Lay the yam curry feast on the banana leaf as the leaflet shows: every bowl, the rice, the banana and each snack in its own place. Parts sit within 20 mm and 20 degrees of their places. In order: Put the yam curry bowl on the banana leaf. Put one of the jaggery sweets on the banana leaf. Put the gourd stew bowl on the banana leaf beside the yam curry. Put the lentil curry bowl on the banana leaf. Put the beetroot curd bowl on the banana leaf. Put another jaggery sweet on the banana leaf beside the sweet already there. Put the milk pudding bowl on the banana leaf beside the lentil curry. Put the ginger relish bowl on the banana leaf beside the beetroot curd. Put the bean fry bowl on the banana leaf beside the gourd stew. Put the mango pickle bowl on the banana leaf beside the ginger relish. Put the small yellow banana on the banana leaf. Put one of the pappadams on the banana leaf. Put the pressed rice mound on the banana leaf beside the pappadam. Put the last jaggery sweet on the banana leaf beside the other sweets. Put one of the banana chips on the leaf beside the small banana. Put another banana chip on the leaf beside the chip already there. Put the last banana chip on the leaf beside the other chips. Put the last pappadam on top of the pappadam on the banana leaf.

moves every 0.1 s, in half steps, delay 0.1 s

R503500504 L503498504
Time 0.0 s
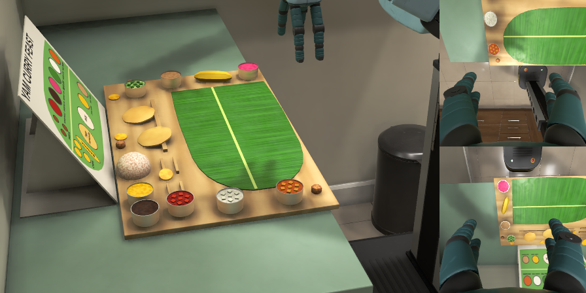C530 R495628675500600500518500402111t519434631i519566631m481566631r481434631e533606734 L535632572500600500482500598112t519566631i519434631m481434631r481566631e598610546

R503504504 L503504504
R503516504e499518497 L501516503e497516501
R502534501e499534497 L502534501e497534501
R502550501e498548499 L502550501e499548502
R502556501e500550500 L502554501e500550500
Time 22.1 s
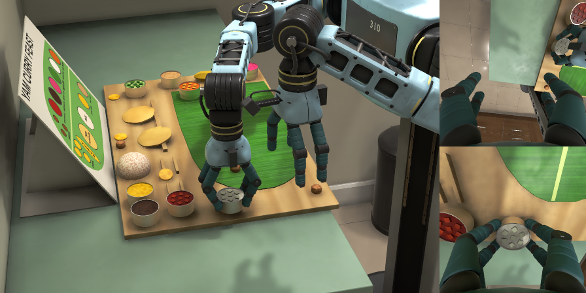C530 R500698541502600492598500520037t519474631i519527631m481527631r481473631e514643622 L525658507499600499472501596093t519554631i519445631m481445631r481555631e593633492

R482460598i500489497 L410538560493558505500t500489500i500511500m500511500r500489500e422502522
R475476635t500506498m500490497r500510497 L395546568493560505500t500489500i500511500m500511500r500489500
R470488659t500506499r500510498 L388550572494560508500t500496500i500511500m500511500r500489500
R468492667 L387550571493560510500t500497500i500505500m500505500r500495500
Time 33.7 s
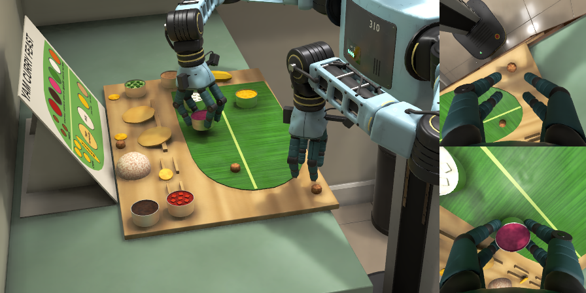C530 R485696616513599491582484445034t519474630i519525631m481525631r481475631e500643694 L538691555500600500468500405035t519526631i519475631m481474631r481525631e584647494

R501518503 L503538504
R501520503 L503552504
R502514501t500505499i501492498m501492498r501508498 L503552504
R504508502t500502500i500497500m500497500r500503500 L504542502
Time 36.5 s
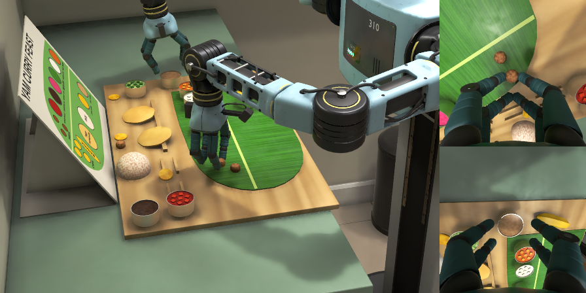C530 R462690681515599503597484520057t519463631i519537631m481537631r481463631e519641721 L490697573500600500468500405016t519515631i519482632m481494628r481507629e548648523

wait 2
R504498497
L504498497
R502498496
R502498496
hold
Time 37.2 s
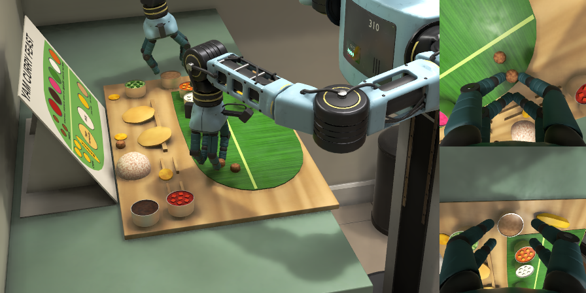C530 R462690681515599503597484520057t519463631i519537631m481537631r481463631e518641720 L490697573500600500468500405016t519515631i519482632m481494628r481507629e549648523

hold
hold
R504514500 L503512499
R505532498 L504526497
R505546498 L504530497
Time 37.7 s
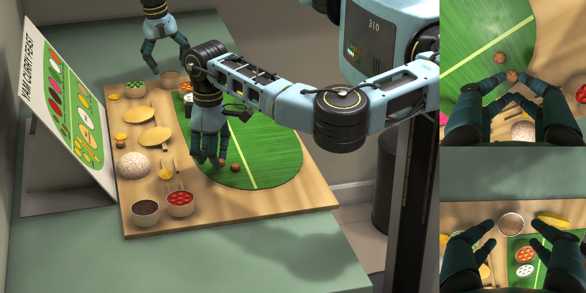C530 R462691680515599503597484520057t519463631i519537631m481537631r481463631e518642721 L490698572500600500468500405016t519515631i519482632m481494628r481507629e549649523

R505546498 L503522499t500492497i500513495m500503498r500496498
R504536500 L503512499t500497499i500504499m500501499r500499499
R504524500t500506500i500494500m500494500r500506500 L503504499t500501500i500499500m500499500r500501500
R503514499t500512500i500488500m500488500r500512500 L503488499t500503500i500497500m500497500r500503500
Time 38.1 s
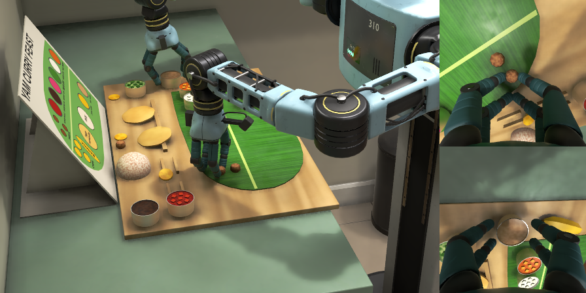C530 R463699680516599503597484520057t519463631i519537631m481537631r481463631e519643721 L490701572500600500468500405018t519515631i519481632m481494628r481507628e549651523

Rt500512500i500488500m500488500r500512500 L503466499t500505500i500495500m500495501r500505501
R503490499t500512500i500488500m500488500r500512500 L500436496t500509499i500491499m500487501r500512501e494468504
R503472499t499500500i500498499m500499499r500501499 L493416487t500505500i500495499m500489502r500511502e494454504
R507444499t500502499i500494498m500495498r500504498 L473428460498496504500t500514500i500486499m500479502r500521502
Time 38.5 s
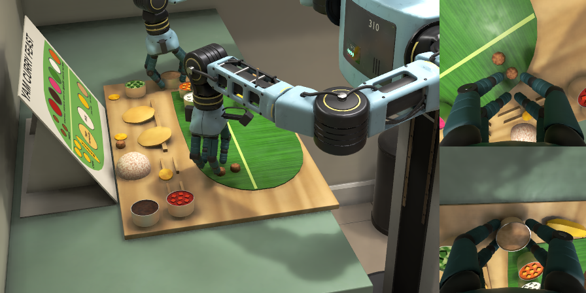C530 R463700680515599503597484520036t519474631i519527632m481527631r481474631e519643721 L490695572500600500468500405031t519522631i519475632m481486629r481514629e548646523

R516426495t500504498i500490497m500491497r500508497 L450456430496492507500t500514500m500480502r500520502
R547434486i500493498m500492498r500507498 L433484406495486511500m500483501r500516501
R579456477i500492498r500508498 L426498398493482514500r500509500
R604482471t500506499i500491498m500491498r500510498 L424504397489480517500
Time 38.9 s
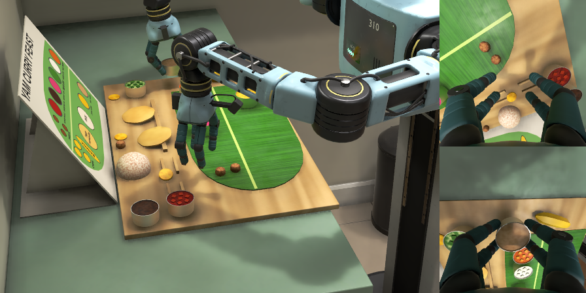C530 R467689679515599503597485520036t519474630i519526631m481526630r481474630e522641723 L481688561496600498473497404056t519536631i519464631m481466631r481534632e548643523

R614496469 L424504397488480519500
R616504468 L425504400487480518500
R617506467 L430504403487478518500r500501500
R619506468 L442504420488480516500
